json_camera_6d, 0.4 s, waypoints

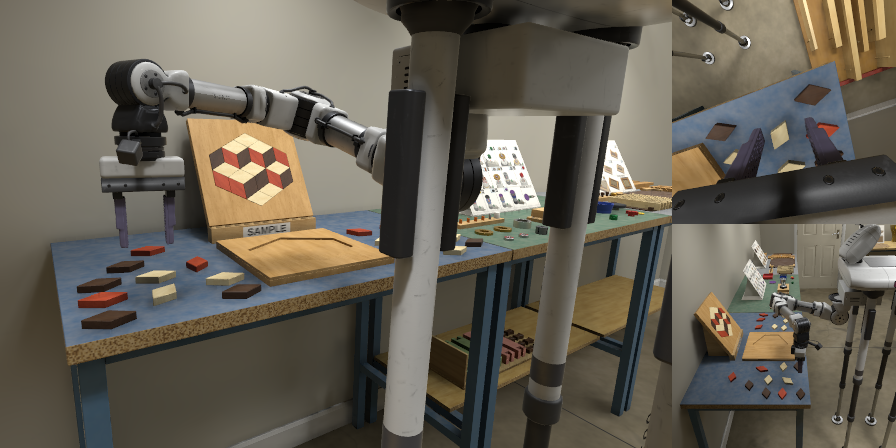R -288 20 672, -3 98 21, -89 7 -44, 52. Base. Camera 300, 2 -98 -21
{"arm": {"position": [-0.288, 0.020, 0.672], "rotation": [0.447, 0.197, -0.873, -0.894, 0.069, -0.443], "gripper": 0.052}, "base": [0.000, 0.000, 0.000]}

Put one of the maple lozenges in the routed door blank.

{"arm": {"position": [-0.298, 0.078, 0.758], "rotation": [0.378, 0.205, -0.903, -0.925, 0.058, -0.375], "gripper": 0.052}, "base": [0.000, 0.000, 0.000]}
